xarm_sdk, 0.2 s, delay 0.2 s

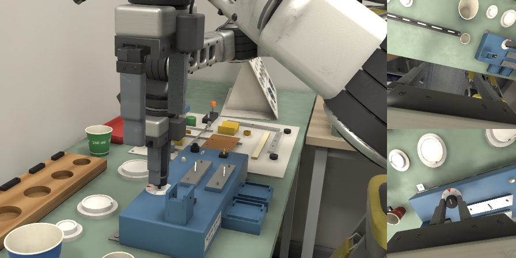R 409 120 910, 0 0 -100, -7 -100 0, 27. L 302 394 1112, 0 0 -100, 0 -100 0, 110. Base. Camera 122 837 1261, 28 -90 -32, -95 -31 4
right.set_servo_cartesian([409.0, 120.5, 909.9, 179.9, -0.3, -3.9])
right.set_gripper_position(207)
left.set_servo_cartesian([302.4, 393.5, 1112.2, 179.9, 0.0, 0.1])
left.set_gripper_position(850)
base.move(0.0, 0.0, 0.0)

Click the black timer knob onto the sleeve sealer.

right.set_servo_cartesian([409.2, 120.4, 905.0, 179.9, -0.3, -3.9])
right.set_gripper_position(130)
left.set_servo_cartesian([302.6, 393.3, 1112.3, 179.9, 0.0, 0.1])
